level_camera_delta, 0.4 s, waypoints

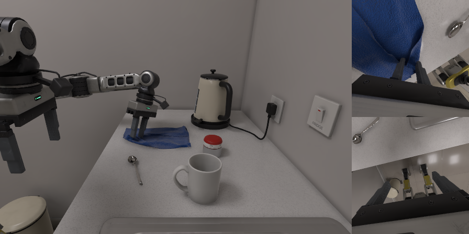R -274 214 352, 0 100 0, 2 0 -100, 110. L -138 340 678, -22 94 -27, -59 -34 -73, 29. Camera 1275, 1 37 93, 100 -2 0

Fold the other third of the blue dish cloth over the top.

R500500500 L500502500500501499479
